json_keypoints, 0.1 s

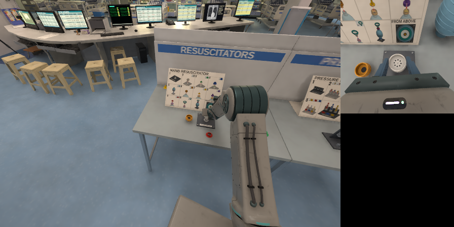R 725 226 77, 65 22 -73, 32 -95 -1, 49. Base. Camera -1 184 734, 65 30 -70, 42 -91 0
{"arm": {"points": [647.9, 198.9, 164.9, 714.5, 258.4, 77.8, 736.2, 193.2, 76.9]}, "base": [0.0, 0.0, 0.000]}

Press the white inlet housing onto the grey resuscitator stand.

{"arm": {"points": [647.7, 199.3, 163.2, 716.3, 253.2, 76.0, 734.2, 199.3, 75.4]}}
